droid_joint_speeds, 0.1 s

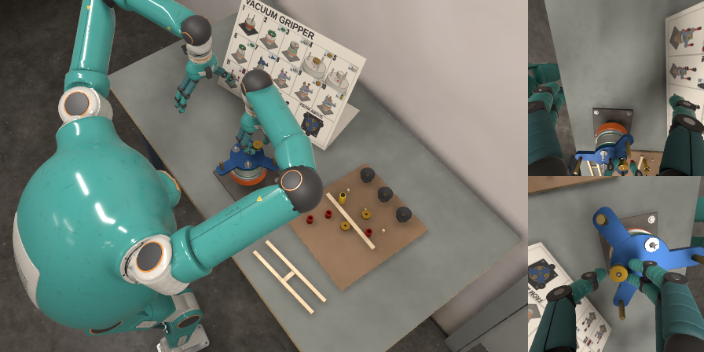R joints 132 43 -87 99 -67 84 83, 435 9 145, 0 -1 -100, -100 3 0, 30, tips 0 -23 146, 12 25 147, -12 23 147. L joints 126 85 -81 125 -65 90 72, 384 217 164, -1 0 -100, 100 9 -1, 126, tips 0 84 140, 12 -83 141, -12 -83 141. Torso joints 419. Base. Camera 63 -672 1284, 25 44 -86, 87 -50 0

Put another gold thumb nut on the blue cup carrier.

[0.02, 0.01, 0.02, -0.01, 0.03, 0.03, -0.01, 0.77, 0.000, 0.000, 0.000, 0.000, 0.000, 0.000, 0.000, 0.000, 0.000, 0.00, -0.01, 0.00, 0.00, 0.00, 0.00, 0.01, 0.00, 0.000, 0.000, 0.000, 0.000, 0.000, 0.000, 0.000, 0.000, 0.000, 0.000, 0.000, 0.000, 0.00]
